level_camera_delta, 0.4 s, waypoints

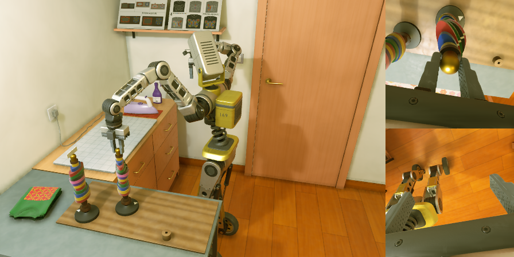R 5 638 1975, 0 100 0, 41 0 91, 110. L -343 708 1134, -1 100 0, 95 1 -30, 27. Base. Camera 1894, -1 47 88, 100 2 0

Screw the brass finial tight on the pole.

R500500500 L500499500500500500510 B500500500
